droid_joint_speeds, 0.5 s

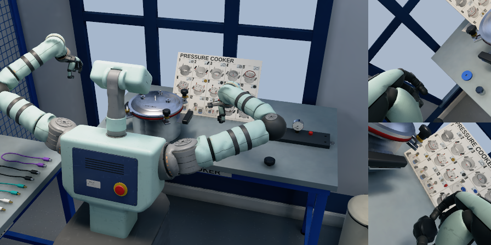R joints 93 86 -72 112 101 -64 50, 553 -249 987, 1 0 -100, 93 36 1, 19, tips 14 17 91, 14 60 92, 5 37 53. L joints 91 106 -48 109 127 -96 59, 475 379 1141, 0 0 -100, -100 2 0, 28, tips 13 -11 91, 13 -67 92, 6 -37 62. Torso joints 179. Base. Camera -988 -570 1924, 81 26 -52, 30 -96 -1

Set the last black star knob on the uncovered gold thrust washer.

[0.47, -0.41, -0.04, 0.07, 0.17, -0.37, 0.48, 0.95, 0.000, 0.000, 0.000, 0.000, 0.000, 0.000, 0.000, 0.000, 0.000, 0.00, 0.00, 0.00, 0.00, 0.00, 0.00, 0.00, 0.65, 0.000, 0.000, 0.000, 0.000, 0.000, 0.000, 0.000, 0.000, 0.000, 0.001, 0.000, 0.000, 0.000]
